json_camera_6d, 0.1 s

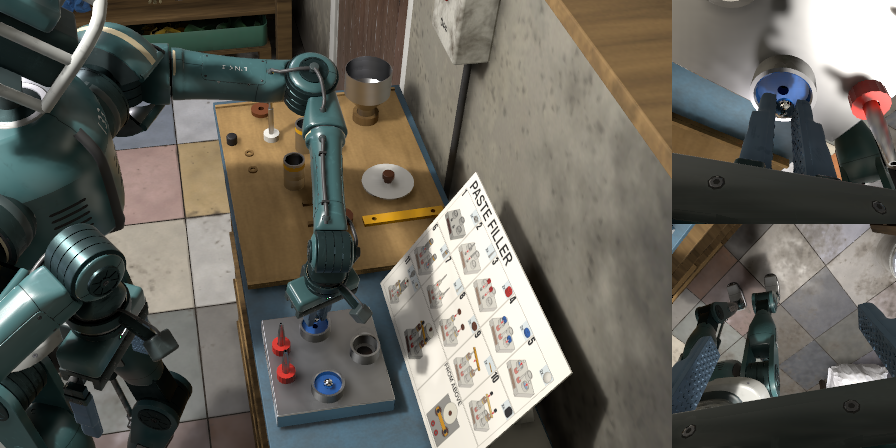R -253 185 988, -3 71 71, -30 67 -68, 110. L -35 156 1457, -14 55 82, -86 35 -38, 14. Base. Camera 1227, 3 -71 -71
{"right": {"position": [-0.253, 0.185, 0.988], "rotation": [0.955, 0.231, -0.189, -0.297, 0.670, -0.681], "gripper": 0.110}, "left": {"position": [-0.035, 0.156, 1.457], "rotation": [0.495, 0.758, -0.425, -0.858, 0.350, -0.377], "gripper": 0.014}, "base": [0.000, 0.000, 0.000]}

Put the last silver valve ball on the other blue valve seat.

{"right": {"position": [-0.253, 0.185, 0.988], "rotation": [0.954, 0.231, -0.189, -0.297, 0.670, -0.681], "gripper": 0.110}, "left": {"position": [-0.035, 0.157, 1.458], "rotation": [0.495, 0.758, -0.425, -0.858, 0.350, -0.376], "gripper": 0.000}, "base": [0.000, 0.000, 0.000]}
